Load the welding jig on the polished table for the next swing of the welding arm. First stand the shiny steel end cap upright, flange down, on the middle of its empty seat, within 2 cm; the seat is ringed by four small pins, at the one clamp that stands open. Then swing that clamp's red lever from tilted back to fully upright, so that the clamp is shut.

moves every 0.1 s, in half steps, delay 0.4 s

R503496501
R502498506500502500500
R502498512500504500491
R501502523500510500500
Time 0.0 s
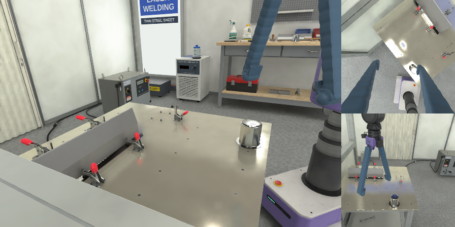C522 R563533365500600500469500595190e623353416

R500506534500516500482
R502514546500520500500
R503520554500524500489
R501526561500528500500
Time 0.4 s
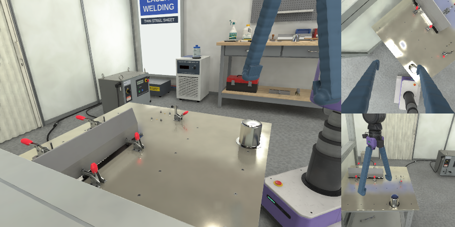C522 R563534366500600500471500596189e623353416

R498532564500532500488
R498536566503534501500
R500540563503534501489
R500542559503534501500
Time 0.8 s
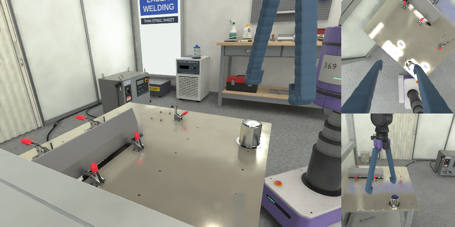C522 R563538376500600500487501599161e621352420

R498544553502532499491
R498544545500530500500
R502542537501528502494
R503536528503526501500
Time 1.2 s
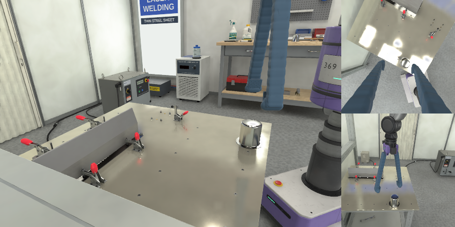C522 R563547390500600500512500599138e616353425

R504532520503522501497
R501524515501516502500
R501514508500510500500
R501504502500506500500
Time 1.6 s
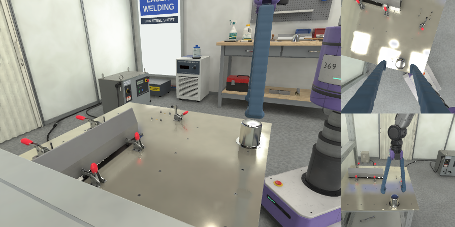C522 R563557399500600499534500594122e610357427

hold
hold
hold
hold
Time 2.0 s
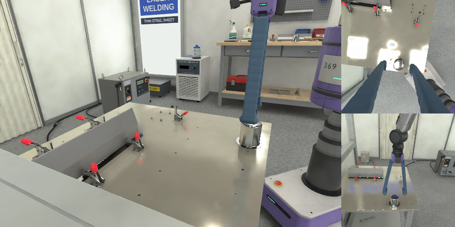C522 R563562401501600500544500590119e607360427

R501496502
R503494501
R503494501
hold
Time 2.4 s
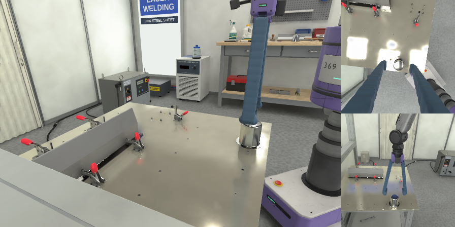C522 R563562401500600500545500589119e606360427

hold
R503504501500500500497
R503512501500500500492
R503524501
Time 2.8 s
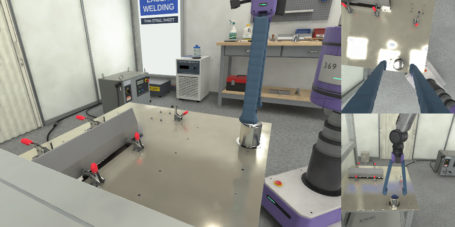C522 R563561402500600500545500589119e607360427

R505534503500500500493
R508542504
R505544503501500502494
R504542501
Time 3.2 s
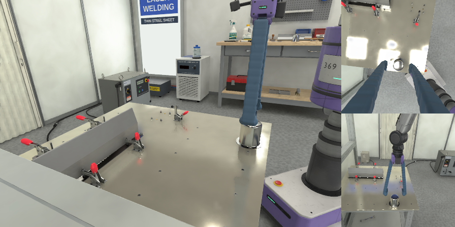C522 R563564402500600500545500589111e606361427

R502538499498500501496
R502528499
R500516500
R502504499501500502500
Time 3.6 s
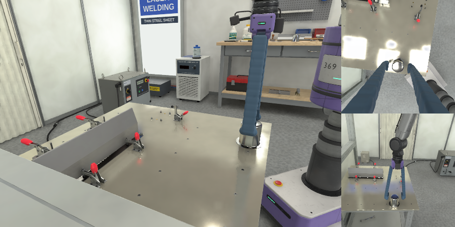C522 R564573402500600501545499589098e601367424

hold
hold
R500498500500500500460
R501498502500500500460
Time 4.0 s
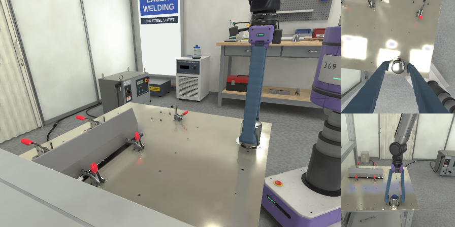C522 R564579402500600500545500589094e598372422

R503498501500500500460
R503496501500500500472
hold
R500496500
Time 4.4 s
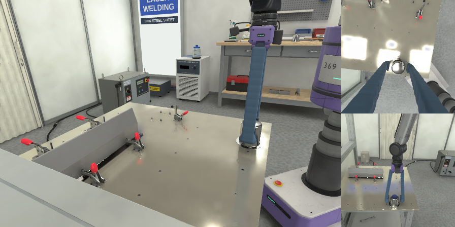C522 R564579402500600500545500589078e598372422

hold
hold
R500490500
R501484502
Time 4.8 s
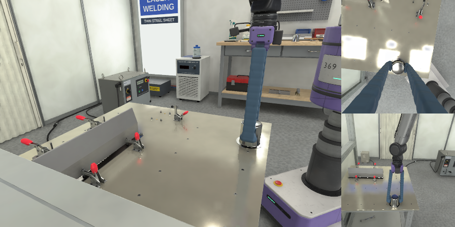C522 R564579402500600500545500589062e598373422

R499472503
R496464506
R489454510
R480448517
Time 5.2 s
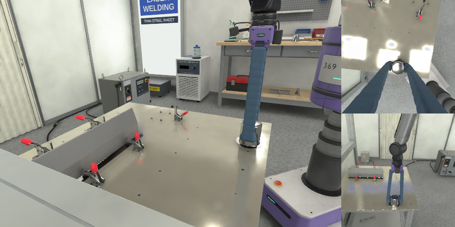C522 R563579402500600500545500589062e598372422

R473444526
R464442531
R457444535
R449448538
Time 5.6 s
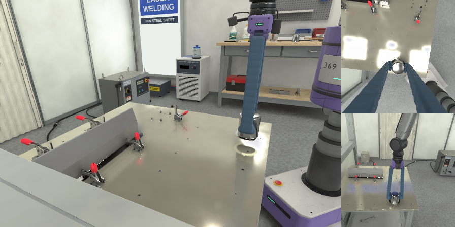C522 R562571404500600500545500589062e601368425

R443454544
R440460549
R435468553
R434478555
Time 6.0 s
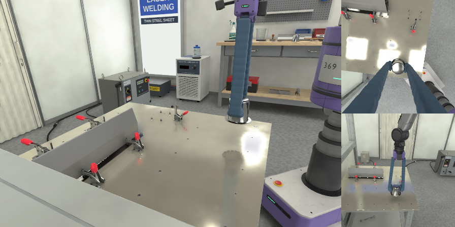C522 R553560410501600500545500589062e602361433

R430488556
R426494556
R424496558
R427498561
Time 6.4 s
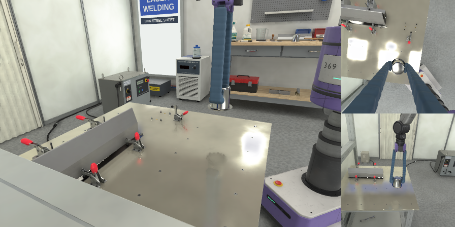C522 R540553421501600499545500589062e600360442

R429496561
R431496560
R430496556
R433496553
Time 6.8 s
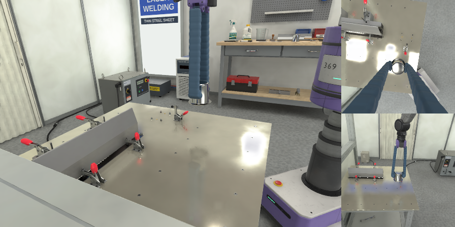C522 R524552433502600500545500589062e592365451

R435494546
R441494544
R444494541
R450496539
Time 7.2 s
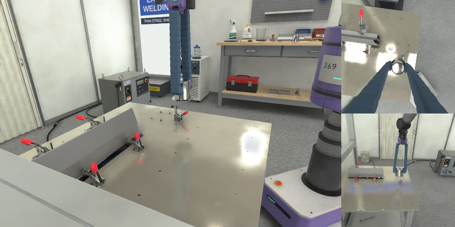C522 R508553446502600500545500589062e585371459

R457498535
R466504532
R473510526
R480514517
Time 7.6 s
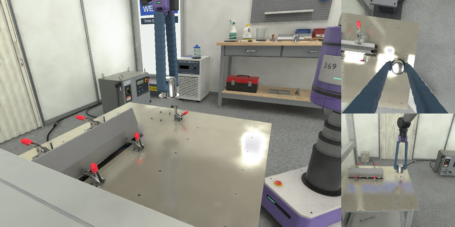C522 R496552455501600500545499589062e579378465

R490520509
R497524505
R501528502
R501528502
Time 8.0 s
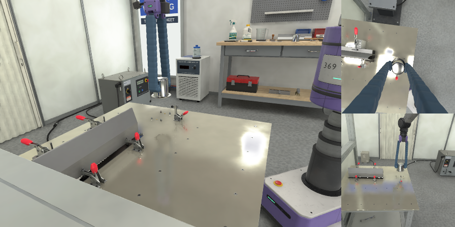C522 R488555462501600500545500589062e575384469

R501528502
R503528501
R503526501
R502524499
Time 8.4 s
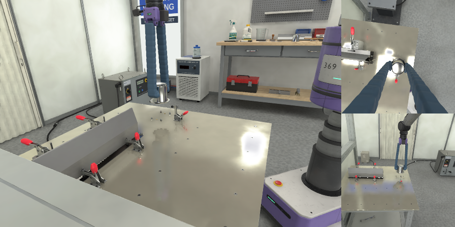C522 R487561463500600500545500589062e573389469

R502520499
R502518499
R500512500
R501504502
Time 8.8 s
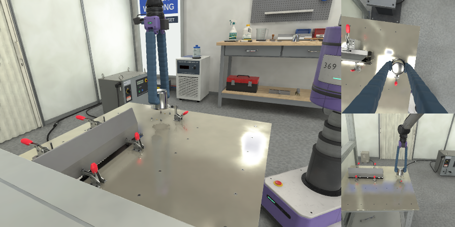C522 R487568463500600500545499589062e571393469

R501498502
hold
hold
R503498501
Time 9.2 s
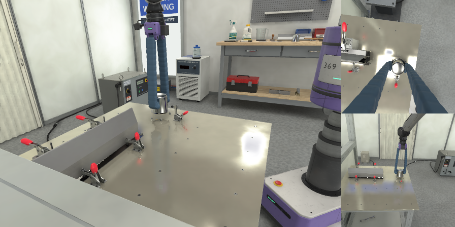C522 R487573463500600500545500589062e569396469

R503502503
R503506503
R503508503
R503510501
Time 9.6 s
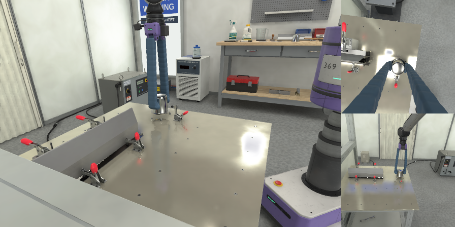C522 R487573463500600500545500589062e569396469

R502510499
R502508499
R502506499
R503506501
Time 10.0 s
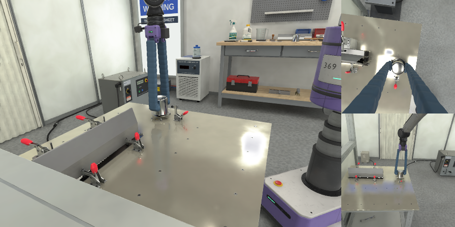C522 R487575463500600500545500589062e568398469

R503504501
R503500501
hold
hold
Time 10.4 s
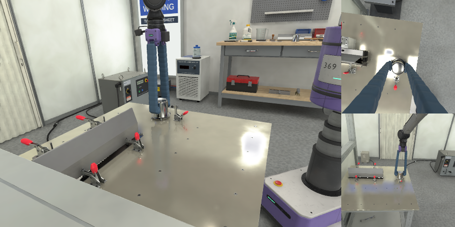C522 R488578463500600500545500589062e568399469

R500498500500500500525
hold
hold
hold
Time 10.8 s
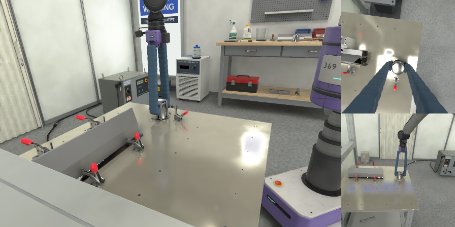C522 R488579463500600500545500589062e567400469

hold
hold
R506496498
R513496496
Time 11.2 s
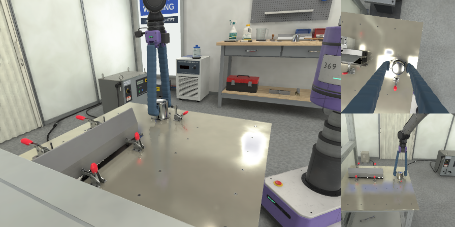C522 R487579463500600500545500589087e567400469

R520496491
R528496489
R535496484
R541496483
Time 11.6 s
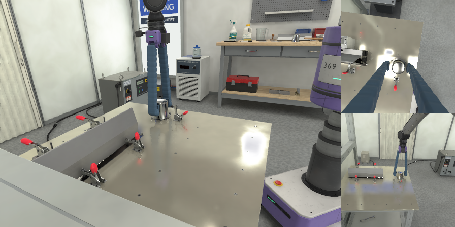C522 R488579463500600500545500589087e567400469

R544496479
R548496478499500498494
R547494476
R547496476500500500487
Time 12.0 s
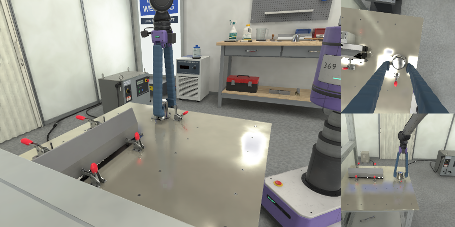C522 R494579460500600500545500589087e569396467

R545498477
R542496480499500498484
R535496484
R529498486499500498488
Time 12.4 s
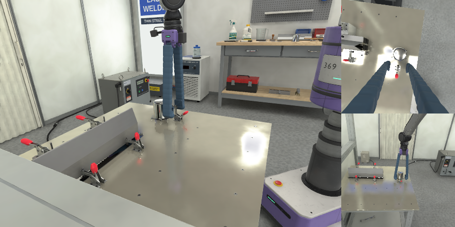C522 R504579455500600500545500589076e572390464

R522498489
R515496493
hold
R504496501
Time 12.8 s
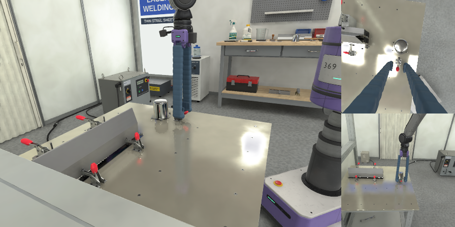C522 R512579451499600500545500589047e575386461

hold
hold
R500496500500500500471
hold
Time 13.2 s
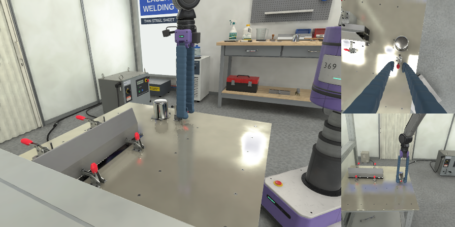C522 R514579449500600500545500589041e576385459

hold
hold
hold
R503498501498500501492
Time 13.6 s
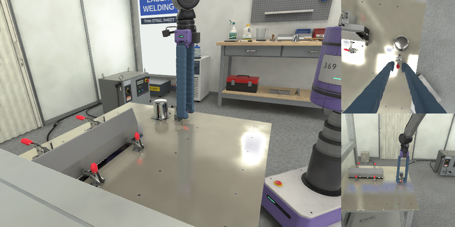C522 R514579450500600500545500589030e576385459

hold
hold
R503496501
R501494502
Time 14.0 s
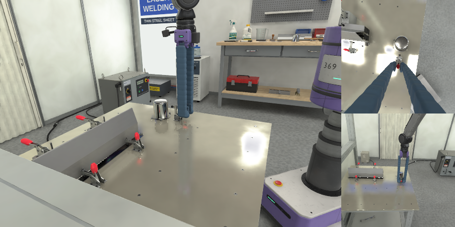C522 R514579450500600500545500589018e576385459

R499494503
R497492503
R495488504
R491488505
R491488505
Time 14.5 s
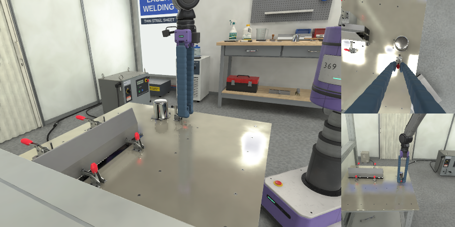C522 R514579450500600500545500589018e576385460

R492488507
R490490508
R490492508
R490492508
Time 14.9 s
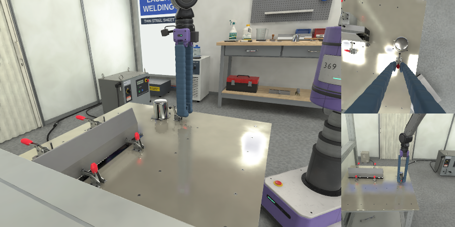C522 R513578450500600500545500589018e576385460

R488494508
R488496508
R488498508
R488498508
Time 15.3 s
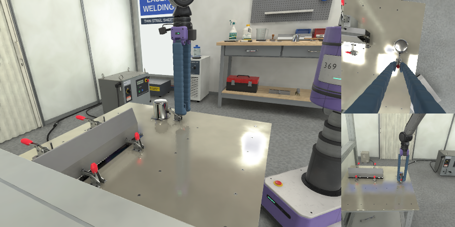C522 R511577451500600500545500589018e576385461

R487500506
R488500508
R490500508
R491500505
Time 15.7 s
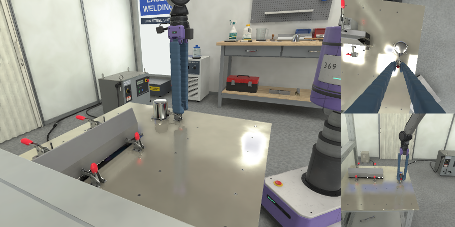C522 R509576452500600500545500589018e575386462

R495500504
R499498503
R499498503
hold
